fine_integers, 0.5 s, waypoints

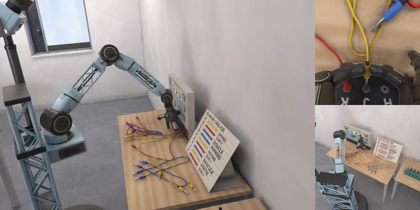R 811 -71 30, 16 -5 -99, 34 94 1, 5, tips 0 -16 158, 30 95 176, 0 13 161, -30 95 176. Base. Camera -82 -1439 888, 45 81 -37, 86 -51 -7
81099,-7059,3030,5214,29261,-325,548,0,-1572,15839,3034,9526,17591,0,1306,16087,-3034,9509,17647,0,0,0

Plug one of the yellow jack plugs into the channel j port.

82009,-7305,2728,5198,29218,-437,0,0,-236,14985,3034,9542,17575,0,-800,14688,-3034,9491,17657,2,-1,3
